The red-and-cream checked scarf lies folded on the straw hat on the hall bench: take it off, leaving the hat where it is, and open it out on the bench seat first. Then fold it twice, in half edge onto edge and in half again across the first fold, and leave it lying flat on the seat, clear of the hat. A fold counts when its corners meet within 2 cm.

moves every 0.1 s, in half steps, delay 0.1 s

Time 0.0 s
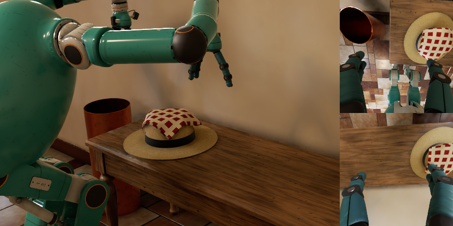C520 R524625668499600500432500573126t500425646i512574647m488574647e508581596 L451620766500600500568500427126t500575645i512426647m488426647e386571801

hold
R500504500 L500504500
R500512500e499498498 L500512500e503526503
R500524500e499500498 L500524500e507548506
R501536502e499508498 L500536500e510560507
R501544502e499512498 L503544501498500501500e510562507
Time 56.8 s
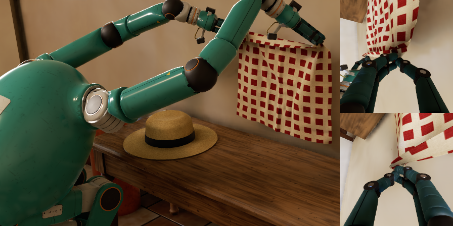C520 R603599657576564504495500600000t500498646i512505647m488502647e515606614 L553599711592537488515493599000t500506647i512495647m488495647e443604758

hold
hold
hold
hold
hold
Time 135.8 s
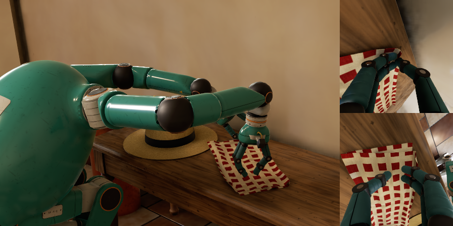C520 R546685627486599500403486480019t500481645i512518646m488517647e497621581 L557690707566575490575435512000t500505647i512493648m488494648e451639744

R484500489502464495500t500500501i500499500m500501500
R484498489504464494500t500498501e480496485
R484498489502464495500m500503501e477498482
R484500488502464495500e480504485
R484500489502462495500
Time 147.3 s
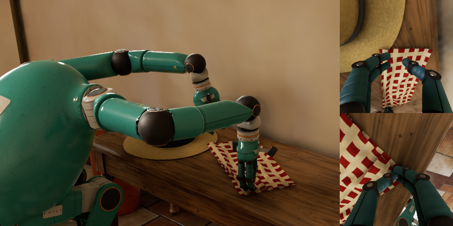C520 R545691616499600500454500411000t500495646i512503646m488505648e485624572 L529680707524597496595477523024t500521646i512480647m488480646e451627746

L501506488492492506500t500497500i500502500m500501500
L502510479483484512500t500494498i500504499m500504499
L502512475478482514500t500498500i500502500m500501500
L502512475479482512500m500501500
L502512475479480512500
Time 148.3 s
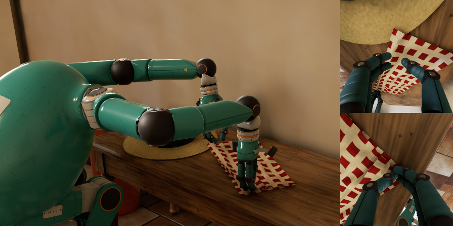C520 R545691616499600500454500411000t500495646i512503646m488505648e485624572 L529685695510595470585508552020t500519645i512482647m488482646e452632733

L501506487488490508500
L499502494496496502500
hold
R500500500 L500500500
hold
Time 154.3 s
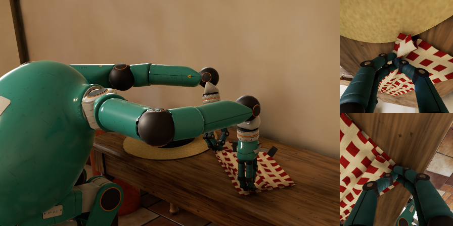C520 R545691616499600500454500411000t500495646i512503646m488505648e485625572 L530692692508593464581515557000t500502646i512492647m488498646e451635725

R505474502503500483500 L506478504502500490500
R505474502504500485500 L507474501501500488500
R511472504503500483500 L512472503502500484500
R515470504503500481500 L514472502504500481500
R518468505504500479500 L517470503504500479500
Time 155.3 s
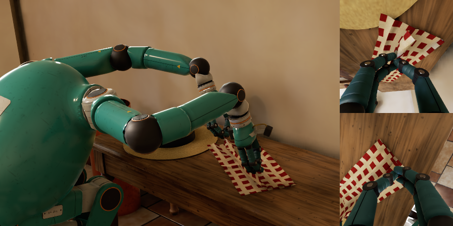C520 R550679618526596505456516412000t500496646i512503646m488505648e478627568 L535680694530590468582493557000t500502646i512492647m488497646e451622743

L500500500
hold
R502496499501500497500 L503498501499500498500
R515482504503500488500 L514486502501500488500
R529466507506500478500 L527472506506500478500
R536456508506500473500 L531466506507502471500
R536456508506500473500 L531466506505502472500
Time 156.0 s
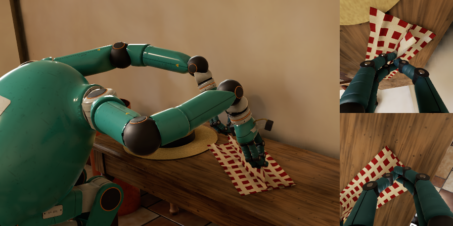C520 R556673619539592508459525412000t500496646i512503646m488505648e476628567 L540676695542586470580480556000t500502646i512492647m488497646e450619746

R537458510506500473500 L531466506505500472500
R537462510507500471500 L531468506505500472500
R537468510505500472500 L531472506505500472500
R537474510506500473500 L532476508505500472500i500512495
R537478510507500475500 L531478506504500474500
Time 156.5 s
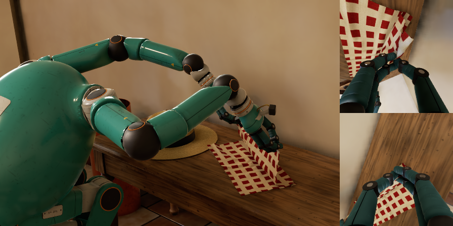C520 R566663621559580512466537414000t500496646i512503646m488505648e476631567 L548668696561575474573459555000t500502646i512492647m488497646e449614747

R539480509506500473500 L532480508504500474500
R539482509504500474500 L533482505506500473500
R540488511504500474500e505510502 L533486505506502473500e505508496
R544496511504500479500 L533492505503500481500e503520497
R548506514503500483500 L534498507501500488500
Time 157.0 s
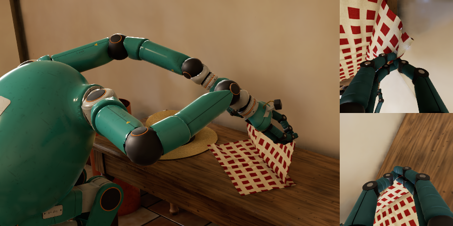C520 R577659624576564515476548416000t500496646i512503646m488505648e477634567 L557663698577559477561441552000t500502646i512491647m488497646e448613747

R548512514504500485500 L533502505502500490500
R545518513503500488500 L531510506500500491500
R533540510500500496500 L521528504501500497500
R518558505499500503500 L507544501500500504500
R507542501 L500532500
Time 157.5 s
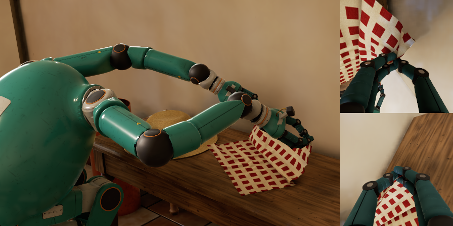C520 R588666627581557516481551416000t500496646i512503646m488505648e483638570 L565667699580556477558437552000t500502646i512491647m488497646e451621743

R503516501
hold
hold
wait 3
R516488506 L503486501
R534478513499500498500 L504474500501500497500
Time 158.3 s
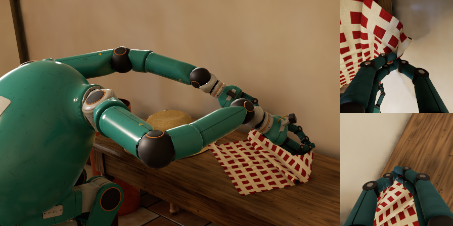C520 R589669628580557516480551417000t500496646i512503646m488505648e484639571 L564670699579556477559438552000t500502646i512491647m488497646e451624742

R540474517498500496500 L505468502500498496500
R540478515500502496500 L504470500500498496500
R540484515502502495500e529484520 L504472500500500496500
R541490514501500493500 L504476500501500493500
R541494514501500493500 L504478500501500493500
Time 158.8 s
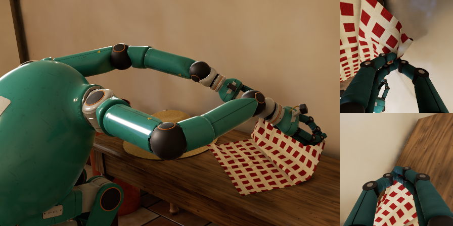C520 R600663632582554516481552417000t500496646i512503646m488505648e494634577 L566661700582553478556436552000t500502646i512491647m488497646e450620742

R539496513501500493500 L504482498501500493500
R524498509 L503488501
hold
hold
hold
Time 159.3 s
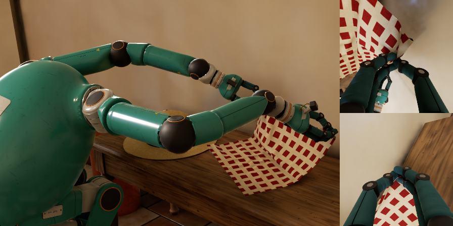C520 R607663634584551516484553417000t500496646i512503646m488505648e498634580 L566658700584550479553433551000t500502646i512491647m488497646e450618742

hold
hold
R491518500499500507500 L497506499501500502500
R483536501498500514500 L493510499500502504500
R478544501497500517500 L490514498
R473540499497500517500 L488512499500500504500
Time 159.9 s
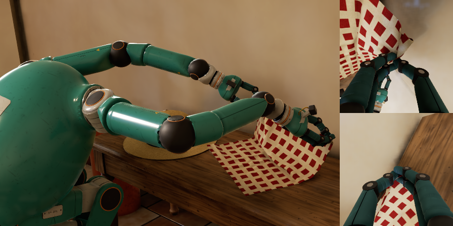C520 R604668634581557516480551417000t500496646i512503646m488505648e497634580 L566659699583552478555434551000t500502646i512491647m488497646e450618742

R461532491496500515500 L481514496498500510500
R449524483497500512500 L473514494497500517500
R443518479499500512500 L467514495497500519500
R440514478499500512500e462498473 L467514495497500519500
R442510478499500512500e459498472 L469516494497500519500
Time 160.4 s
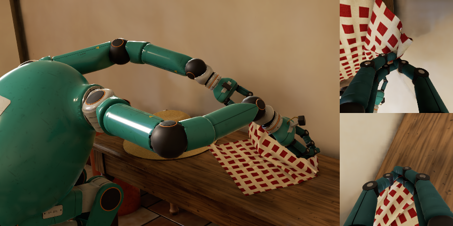C520 R591675630573567514474546415000t500496646i512503646m488505648e492635576 L559663698576561477562442553000t500502646i512491647m488497646e450617745

R445510479498500510500 L471520493496500519500
R449508479499500507500 L472518495496500519500
R450510481497500508500 L472522495497500519500
R450510481498498510500 L473522494497500519500
R445510480498498510500 L473522494496500519500
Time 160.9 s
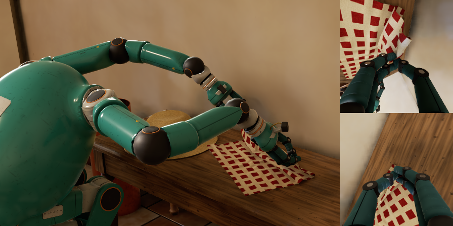C520 R577678625568573513471542414000t500496646i512503646m488505648e482636569 L551669696565572474571455554000t500502646i512491647m488497646e449617747

R444512481499500512500 L472524495495500524500
R441514480499500512500 L471526493495500528500
R440516483498500514500e463490486 L470530491495500528500
R440514483498500514500e461486487 L471530493495500528500
R445512485498500514500 L473530494495500528500
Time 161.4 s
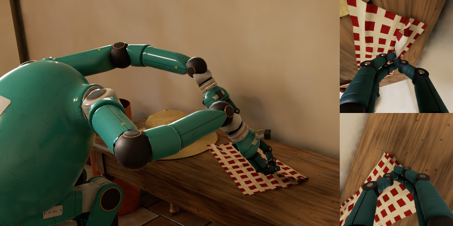C520 R560681620559580511466537414000t500496646i512503646m488505648e471635564 L543676695546584471579476556000t500502646i512491647m488497646e450620746

R452514486498500514500 L475530493495498528500
R458512488498500514500 L475528493495498528500
R460510489498500514500 L476524495496500526500
R476506495 L486516498498500516500
hold
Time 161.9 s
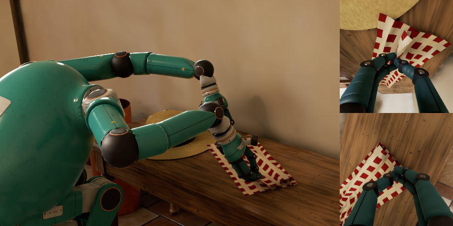C520 R548684617549586510462531413000t500496646i512503646m488505648e463633562 L536684693524591467582499557000t500502646i512491647m488497646e451627739

hold
L500500500500500500500
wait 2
R489516496499500503500 L488516499498500505500
R479528492 L478530494496500511500
R477528493 L478532494498500510500
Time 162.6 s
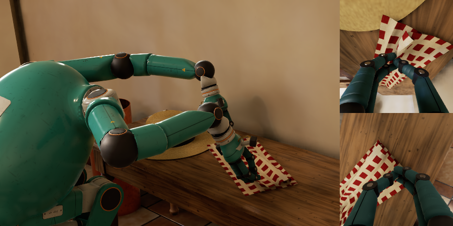C520 R547686616549587509462531413000t500496646i512503646m488505648e462633562 L534685693522592466582501557000t500502646i512492647m488497646e452628738

R482520495e486500498 L483526497499500507500
R490512498
L497504499
hold
hold
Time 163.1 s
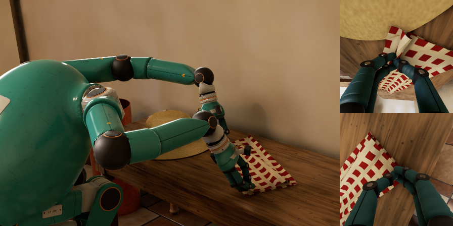C520 R543690615548587509462530413000t500496646i512503646m488505648e459633561 L531690692517592465582506557000t500502646i512491647m488497646e452630739

R500500500
Ri500495498 Lt500489494
Rt500504497i500500499m500495497 Lt500496497i500507497m500501499
R500498500t500493499i500509500m500506498 Lt500509499i500497499m500491501
R500496500t500487499i500513500m500514498 Lt500512499i500490499m500486501
R500496500t500484500i500514501m500515499 Lt500515500i500488500m500486501
Rt500488501i500510501 L500500500t500513501m500490501
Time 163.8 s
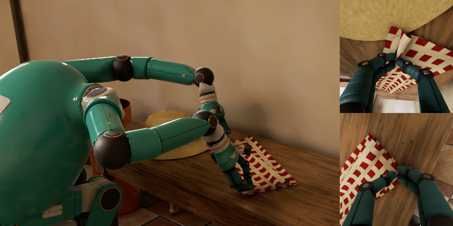C520 R543690615548587509462530413007t500488645i512511646m488512646e459633561 L531691692517592465582506557005t500510645i512487646m488488646e452630739

R500498500t500494500m500505500 Li500496500
R500496500 Lt500504500
Lt500501500m500499500
hold
hold
R502480499498500505500 L500480500500500496500
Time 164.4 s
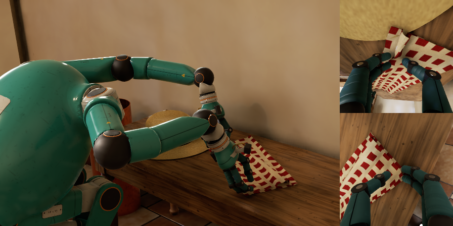C520 R543689615548587509462530413023t500479645i512519647m488519646e459633561 L531691692517592465582506557022t500520645i512481646m488481647e452630739

R504460498497500512500 L497460499501500493500
R517452503494500522500 L496450500502500495500
R527456508495500528500 L492454497501500497500
R521472508496500521500 L493472499
hold
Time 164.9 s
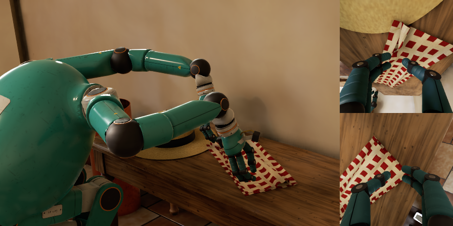C520 R546680616535594506458522412023t500479645i512519647m488519646e469626564 L530681692521592466582502557022t500520645i512481646m488481647e451624743

hold
hold
R506498508499496503500t500491501i500510500m500509501 L502498495507512497500t500508500i500492500m500491500
R511498519499492503500 L502498490516524493500t500510500i500490500m500490500
R512498523497490503500t500492500m500508500 L503498488520530491500
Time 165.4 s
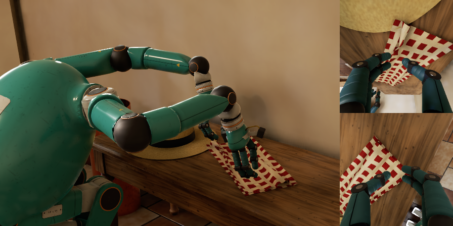C520 R547679617531595506458519411026t500478645i512520647m488521646e472624566 L530680691521592467584500554025t500522646i512480646m488480647e451623743

R511498524498488505500 L501496488520530491500t500504500
R512496523498488505500 L502498486517528490500
R512496523497490503500 L503498488519528489500
R512496523497490503500 L501498488520530491500
R512498521497490503500 L501498487520530491500
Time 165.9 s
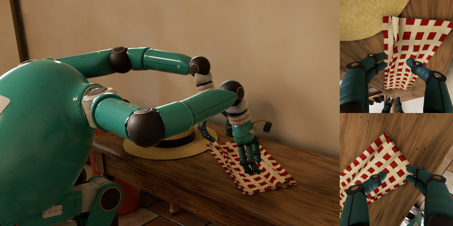C520 R550678623526596506467515407042t500470645i512529647m488528647e480623569 L530679688522595478595485528041t500530646i512471646m488471647e451621734

R512498523497488503500 L501498488519528489500
R511498524497488503500 L503498488517528490500
R511496524497490503500 L503498488518528492500
R512496521498490505500 L501498487520528491500
R512498523498490505500 L501498487519530489500
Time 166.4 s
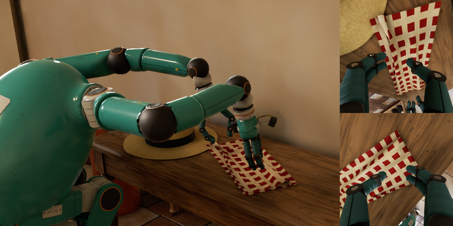C520 R553678629522597506476512404042t500470645i512529647m488529647e487622573 L531679685525596489597474498041t500530646i512471646m488471647e451621726

R512498523497490503500 L501498487517530490500
R511498524497488503500 L501498487518528492500
R511498524497490503500 L502498486520528491500
R511500524497490503500 L502500484520530491500
R510502526497490503500 L501502482520530491500
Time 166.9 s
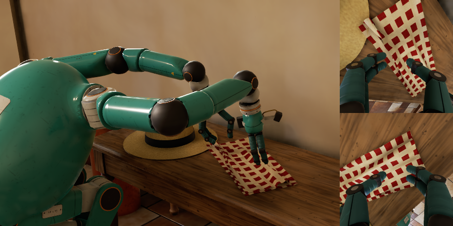C520 R556677635517598506485508402042t500470645i512529647m488529647e494621579 L531678682532595498589469467041t500530646i512471646m488471647e450619722

R508502529498490505500 L503504481519530489500
R508504527498490505500 L502504479517528490500
R508504527497490503500 L502504479518528492500e498506486
R508504527497490503500e521492523 L501504478520530491500e497508488
R508504529497490503500e522490525 L502504479519530489500e499508494
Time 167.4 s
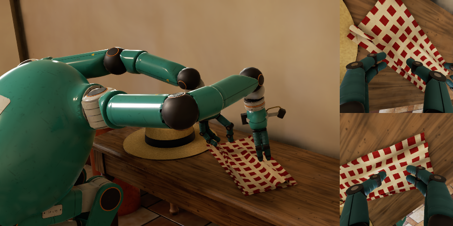C520 R559678642513599505494506400042t500470645i512529647m488529647e501620585 L532679676541591505573470439041t500530646i512471646m488471647e449619718

R508502529499490503500 L502502479519530489500e500506496
R508504529497490503500 L502504479520530491500e499506492
R508504527497490503500 L502504479518530492500e500508496
R508504527497490503500e512498517 L502504479517530490500e502510499
R508504527498490505500 L503504481517528490500e502508499
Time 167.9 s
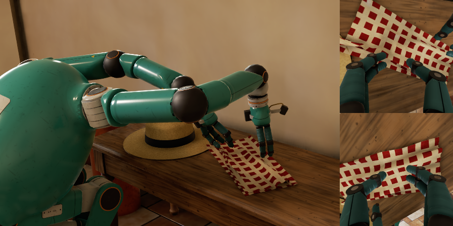C520 R561679650509600504503503400042t500470645i512529647m488529647e507618592 L533680671551586508550478416041t500530646i512471646m488471647e449621716

R508504529498490505500 L502504479519528489500e501506497
R508504529497488503500e510500517 L502504479519530489500e502510499
R508504527497490503500e517496529 L502504479520530491500e502508499
R506504528497490503500 L503504481520530491500e499504498
R504508524497490503500 L502508479518528492500e502510499
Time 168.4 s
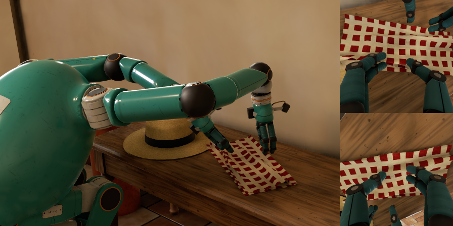C520 R563680657505600502513501401042t500470645i512529647m488529647e512618600 L534680666561579508524491403041t500530646i512471646m488471647e449623716

R503508523499492503500e507498510 L504508481517528490500e503516501
R502512523499492503500 L504510481517528490500e501516502
R501512522499492503500 L505510482517528490500e500506500
R500514520497492503500 L505510482518528492500
R499512518497494503500 L506508484516526493500
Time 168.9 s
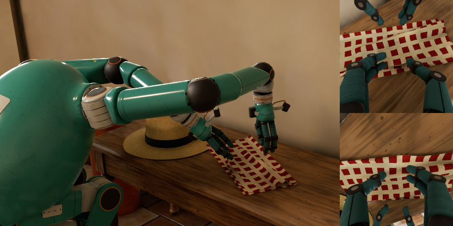C520 R564682664501600501521500402042t500470645i512529647m488529647e515617606 L535683660569572503497507400041t500530646i512471646m488471647e449626715

R501506513 L504506489511516495500
R500502504500498500500 L500502496
hold
R500500500
R502504499 L501504502
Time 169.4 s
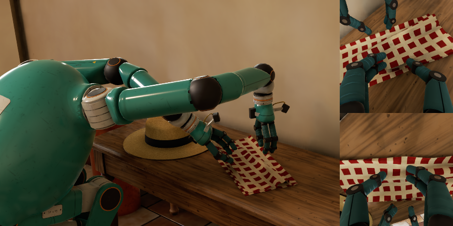C520 R564684666500600500524500403042t500470645i512529647m488529647e517617609 L536684658572570501485516402041t500530646i512471646m488471647e449626714

R504522500500502500500 L505522507497498499500
R505540502500504500500 L508540512496498500500
R505532502 L506532508
R502512499
hold
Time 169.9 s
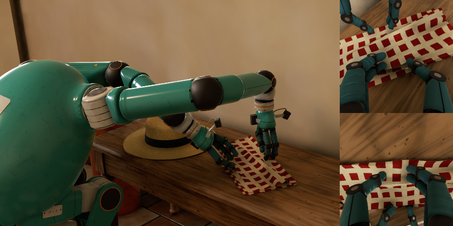C520 R565690666500600499523499403042t500470645i512529647m488529647e517618611 L537690660572570500486514402041t500530646i512471646m488471647e449630715

hold
R500508500 L500508500
R500516500 L500516500
hold
R500504500 L500504500
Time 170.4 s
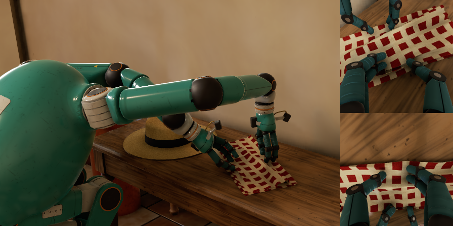C520 R565692666500600500523500403042t500470645i512529647m488529647e517618611 L537692660572570500486514402041t500530646i512471646m488471647e449631715

hold
hold
R500504500 L500504500
R500506500 L500506500
hold
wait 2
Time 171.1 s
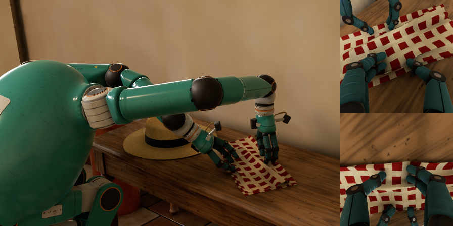C520 R564693666500600500523500403042t500470645i512529647m488529647e518618611 L537692660572569500486514402041t500529645i512471646m488471647e449631715

R500504500 L501506502496500502500t500501500
R500506500 L499506503494500501500
R501506502 L499504503494500501500
Lm500499500
hold
hold
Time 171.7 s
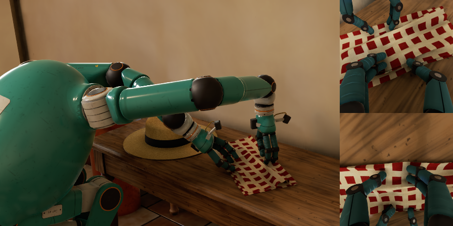C520 R565693666500600499523499403042t500470645i512529647m488529646e518618611 L537692660572569497486510402041t500530645i512471646m488472646e450631717

R500506500497500499500 L500506500504500500500
R501504502493500499500 L499506498509500500500
Rt500499501m500501501
R500506500497502499500t500499501 L500506500
R501506497
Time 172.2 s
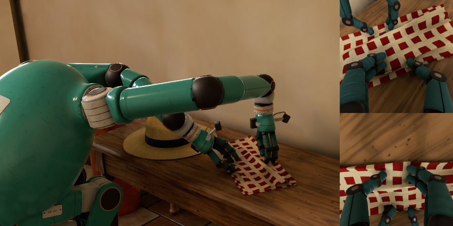C520 R564693667501600497523496403041t500471645i512529647m488529647e518618613 L537692660572569499486514402041t500530645i512471646m488471646e449631715

R501506497t500498501m500499500
Lt500501501
R501506497503500501500 L501506502498500501500
R501506497505500502500t500497501 L501506502494500501500
R501504497 L501506502495500502500
hold
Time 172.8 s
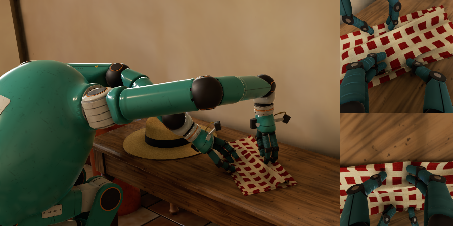C520 R564693667501600499522499402042t500470646i512529647m488529647e518618611 L537692660572569498486511402041t500530646i512471646m488471646e450631717

hold
Rm500501500
L500506500500500500500m500499501
L500506500502500499500
L499504498503500501500
L500504500503500501500
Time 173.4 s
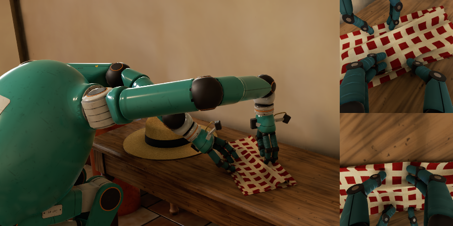C520 R565693667501600499522499402042t500470646i512529647m488529647e518618611 L537692660572569498486511402042t500530646i512471646m488472646e450631717

Lm500499501
Rm500501500
Rt500499500 Lm500499500
hold
R502504499503500501500 L500504500498500501500t500500499
R501504497505500502500 L500504500496500502500
Rm500501500
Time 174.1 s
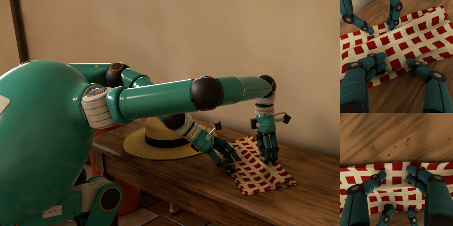C520 R565693667500600501522501402042t500470646i512529647m488529646e518618611 L537692660572569498486511402042t500530645i512471646m488471647e450631716

hold
Rt500501500i500501500
hold
R500506500 Lt500500501
L500506500500500500500
Rm500502501
R500508500 L500506500501500502500
hold
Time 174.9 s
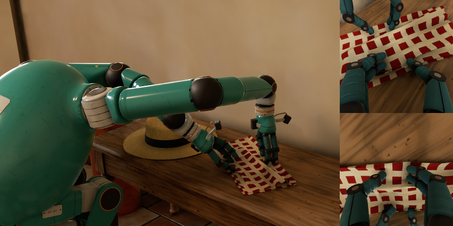C520 R565693667500600501522501402042t500470646i512529646m488529646e517618611 L537692660572569498486511402042t500530646i512471646m488471647e450631717

hold
R499508498500500500500 L500508500500500500500
R499508498498500501500i500501501m500501501
Lt500500499
R500508500500500500500
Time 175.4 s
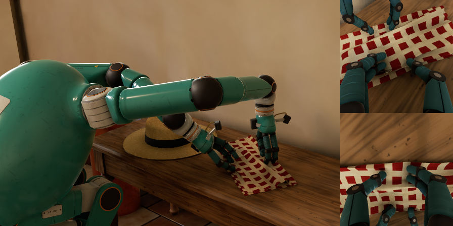C520 R565693667500600500522500402042t500470646i512529646m488529646e518618611 L537692660572569498486512402042t500530646i512471646m488471647e450632716

hold
hold
Rt500503500i500497501m500498501 L500508500501502502500t500497500i500503500m500503500
R501508497498500501500t500505499i500496500m500497500 L499508498503504501500
Rt500511497i500492498m500492498 L499508498504504500500t500492499i500507499m500507499
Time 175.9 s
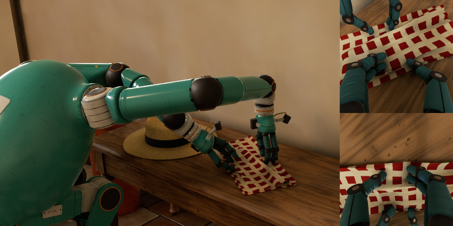C520 R565693667500600500522500402041t500471646i512529647m488529647e518618611 L537692660572569498485513402040t500529645i512472646m488471646e450632716

R500508500t500514496i500489497m500489497 L500508500505504502500t500487497i500510498m500511498
Rt500512497i500490498m500490498 L501508502505504502500t500487497i500509498m500511498
Rt500508498i500492499m500492499 L500508500504506500500t500490497i500508498m500510498
Rt500506499i500494499m500494500 Lt500493499i500506499m500510498
Ri500495500m500495500 Li500505499m500510498
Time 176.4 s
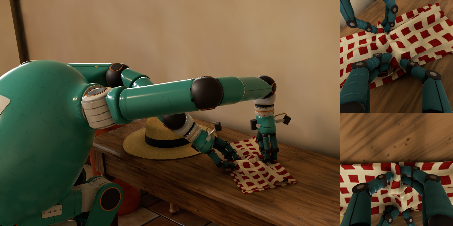C520 R565694666500600499522499402013t500486642i512516644m488517644e518618611 L537692661572569498481517403017t500515642i512483644m488478645e450631716

Rt500502500i500498500m500498500 Lt500496500i500504500
Rt500499502i500500501m500500501 Lt500499500m500508499
Rt500497502 Lt500501501i500500501m500506500
Rt500496503i500502502m500502502 Lt500504502i500498501m500504500
L498508495t500504502m500503500
Lt500504502i500497501m500503500
Lt500503501m500502500
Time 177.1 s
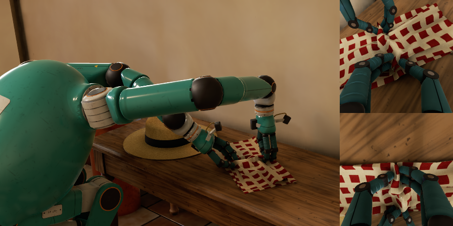C520 R564693667500600500522499402011t500487644i512514645m488514645e518618611 L537692660572569498481517403013t500515643i512486645m488482646e450631716

Lt500503501i500498501
Lm500502501
L498508496501504502500t500498500i500502500m500505500
Ri500501501m500501501 L498508496505508502500t500493497i500505498m500508498
Rt500502501i500498501m500498501 Lt500490496i500508497m500511497
Ri500497501 Lt500491497i500507498m500511497
Rt500502501i500497501m500497501
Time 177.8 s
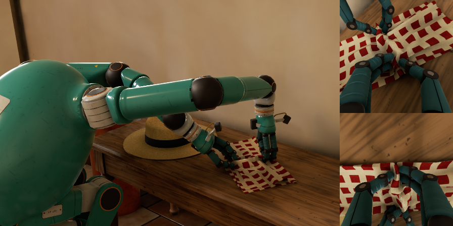C520 R564693667500600500522500402010t500487644i512514646m488514646e518618611 L537692660572569498478520405008t500512642i512488644m488483645e450631716

Rt500503501i500496501m500497501 Li500503500m500509498
Rt500503501i500496501m500496501 Lt500497500i500503500m500509498
Rt500504500i500495500m500496500 Lt500497499i500503499m500509498
Rt500505500i500494500m500495500 Lt500496499i500504499m500509498
Rt500505500i500494500m500495500 Lm500509498
